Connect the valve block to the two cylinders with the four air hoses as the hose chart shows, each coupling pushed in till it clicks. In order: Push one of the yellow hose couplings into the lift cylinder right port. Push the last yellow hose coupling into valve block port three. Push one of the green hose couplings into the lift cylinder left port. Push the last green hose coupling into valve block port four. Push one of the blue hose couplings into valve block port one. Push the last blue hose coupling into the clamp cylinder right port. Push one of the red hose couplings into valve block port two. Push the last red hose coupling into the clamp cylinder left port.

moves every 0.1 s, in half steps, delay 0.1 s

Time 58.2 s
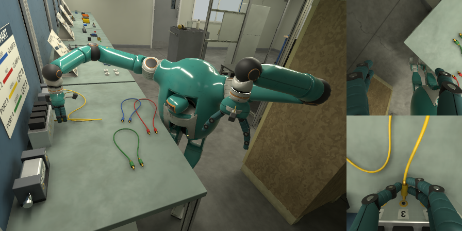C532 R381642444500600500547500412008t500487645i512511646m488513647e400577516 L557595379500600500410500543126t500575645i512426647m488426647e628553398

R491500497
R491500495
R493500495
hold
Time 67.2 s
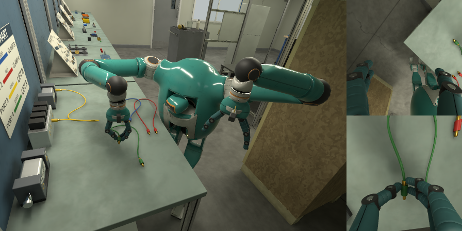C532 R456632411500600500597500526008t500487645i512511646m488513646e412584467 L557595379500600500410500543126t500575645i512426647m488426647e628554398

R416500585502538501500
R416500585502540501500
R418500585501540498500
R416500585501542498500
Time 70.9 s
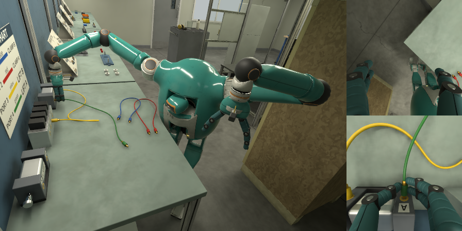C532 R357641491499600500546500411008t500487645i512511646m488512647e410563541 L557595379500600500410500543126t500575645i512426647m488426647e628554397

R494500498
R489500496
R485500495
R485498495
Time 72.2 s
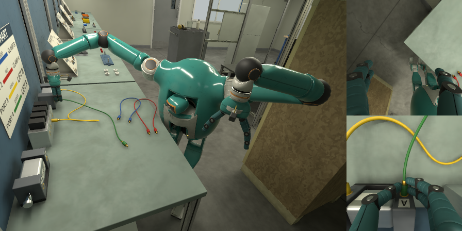C532 R354641490499600499546500411008t500487645i512511646m488512647e408565539 L557595379500600500410500543126t500575645i512426647m488426647e628554397

R504500501
R504500501
hold
hold
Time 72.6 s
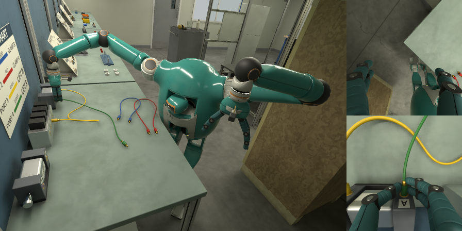C532 R354641490499600499546500411008t500487645i512511646m488513647e409564539 L557595379500600500410500543126t500575645i512426647m488426647e628554397

Rt500519491i500486494m500484493
R502500501t500508496i500495497m500494497
Rt500496500i500506500m500505499
Rt500491501i500510501m500508500
Rt500491501i500511501m500509500
Rt500493501i500507501m500506501
Rt500498500i500503500m500502500
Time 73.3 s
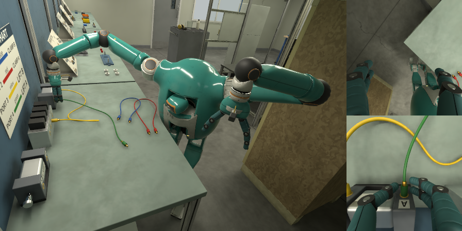C532 R354641490499600499546500411024t500479645i512520647m488520646e409564539 L557595379500600500410500543126t500575645i512426647m488426647e628554397

hold
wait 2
R502490501
R506474500
R524460492500494500500
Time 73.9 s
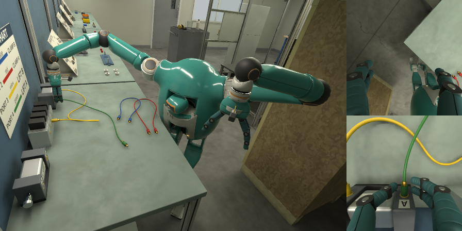C532 R355641490499600499546500411026t500478645i512521647m488521646e409563540 L557595379500600500410500543126t500575645i512426647m488426647e628554397

R552454474500486500500
R575464457500476500500
R588484445501466498500
R592500440501458498500
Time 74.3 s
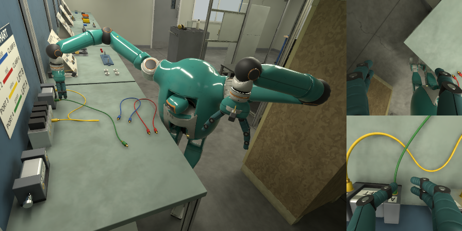C532 R362633487498600499553500415026t500478645i512521647m488521646e412560543 L557595379500600500410500543126t500575645i512426647m488426647e628554397

R589506441501452498500
R587506442501450498500
R585504441501448498500
R582504443501446498500
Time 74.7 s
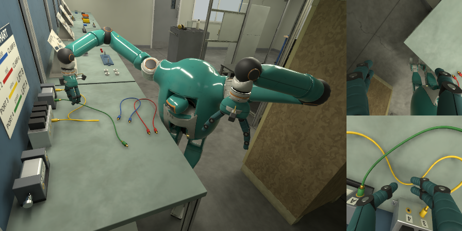C532 R384633473499600500580500440026t500478645i512521647m488521646e411560542 L557595379500600500410500543126t500575645i512426647m488426647e628554397

R584504445501444498500
R583504447499444497500
R583504447498444499500
R582506445500444500500
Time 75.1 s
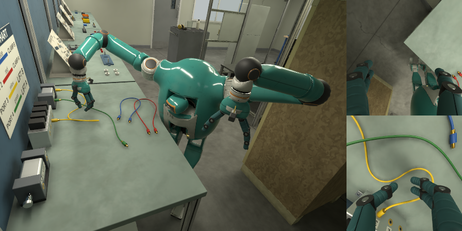C532 R400634463500600500596500472026t500478645i512521647m488521646e407564535 L557595379500600500410500543126t500575645i512426647m488426647e628554397

R582506445501444498500e474530435
R582506443501444498500e477530423
R582504443500446500500e481530419
R584506443500448500500e486532410
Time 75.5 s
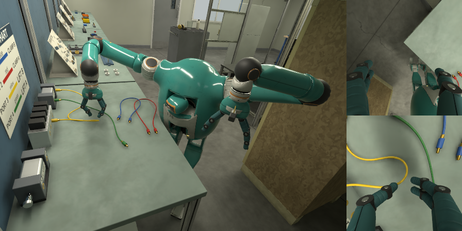C532 R421635449500600500598500519026t500478645i512521647m488521646e402571522 L557595379500600500410500543126t500575645i512426647m488426647e628554397

R585504441500448500500
R588504440501450498500
R589506441501454498500
R584504443500460500500
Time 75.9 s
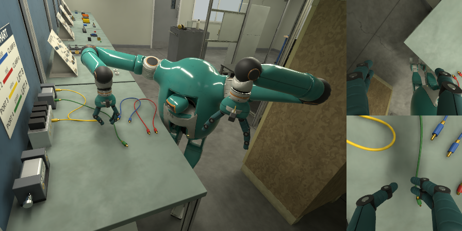C532 R439636437500600501583499555026t500478645i512521647m488521646e400578501 L557595379500600500410500543126t500575645i512426647m488426647e628553398

R576504449500468500500
R564504459500478500500
R544502471500486500500e517504449
R525502484498492499500
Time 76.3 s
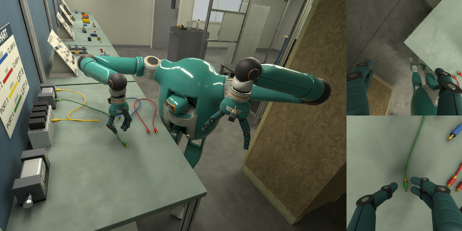C532 R456637427500600501568499574026t500478645i512521647m488521646e405584481 L557595379500600500410500543126t500575645i512426647m488426647e628553398

hold
R503498499
hold
hold
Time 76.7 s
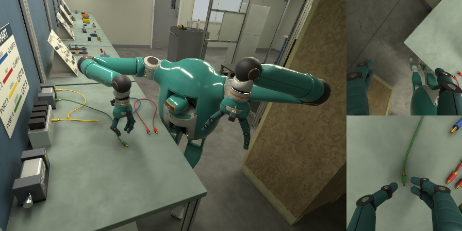C532 R459637425500600501565500576026t500478645i512521647m488521646e406584477 L557595379500600500410500543126t500575645i512426647m488426647e628554398

hold
R500518500500502500500
R500538500500504500500
R500556500500504500500
R500560500500504500500
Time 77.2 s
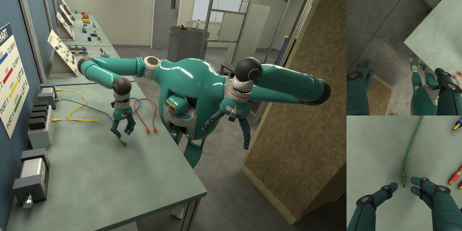C532 R459639425500600501566499575026t500478645i512521647m488521646e406586477 L557595379500600500410500543126t500575645i512426647m488426647e628554398

R500552500500504500500
R500536500
R500518500
hold
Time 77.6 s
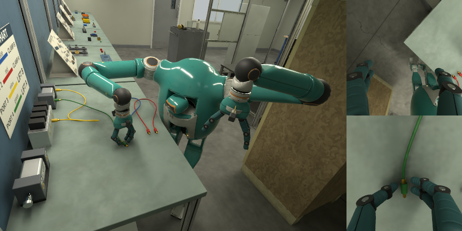C532 R459651424500600501568499573026t500478645i512521647m488521646e406591477 L557595379500600500410500543126t500575645i512426647m488426647e628554398

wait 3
Rt500505500i500495500m500496500
R498502499
Ri500495500m500496500
R500502500t500505500i500495500m500496500
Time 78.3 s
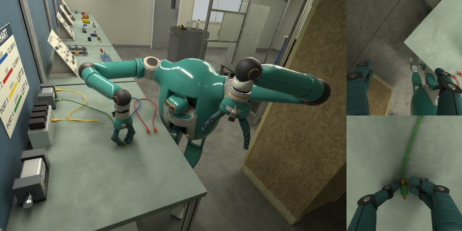C532 R459652424500600501568499574023t500480645i512520647m488520646e406592477 L557595379500600500410500543126t500575645i512426647m488426647e628554398

Ri500495500m500496500
Rt500505500i500495500m500496500
Rt500505500i500495500m500495500
Rt500499500i500495500m500501500
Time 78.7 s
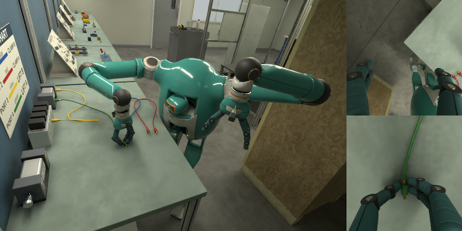C532 R459652424500600501568500573012t500485646i512513647m488515647e406592477 L557595379500600500410500543126t500575645i512426647m488426647e628554398

Rt500505498i500496499m500496499
Rt500514494i500490496m500490496
Rt500522489i500485493m500483493
Rt500523488i500484492m500482492
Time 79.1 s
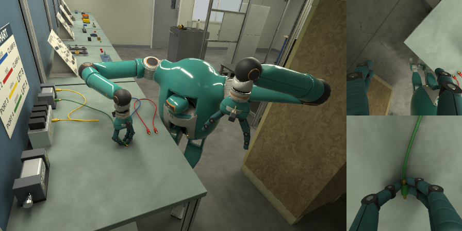C532 R459652424500600501568500574011t500485646i512511647m488515647e406592477 L557595379500600500410500543126t500575645i512426647m488426647e628554398

Rt500523488i500483492m500482492
hold
R500498500
R497482501
R492462504500502500500
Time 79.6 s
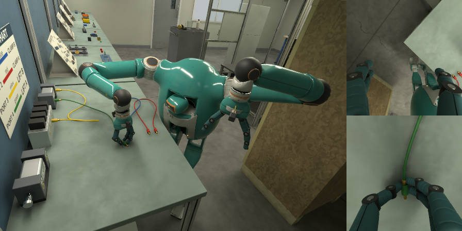C532 R459652424500600501568499574008t500487645i512511646m488514646e406592477 L557595379500600500410500543126t500575645i512426647m488426647e628554398

R481436510500514500500
R469420516500528500500
R446426527500540500500
R429448536500552500500e481454576
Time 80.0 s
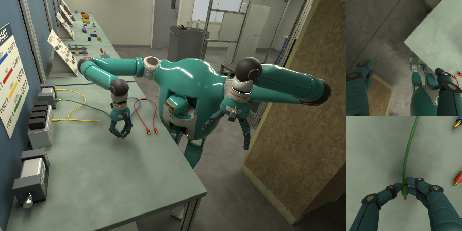C532 R456642426500600501573499568008t500487645i512511646m488514646e404585481 L557595379500600500410500543126t500575645i512426647m488426647e628554398

R421474542502558501500
R419492543502560501500
R420500539500562500500
R423502536500562500500
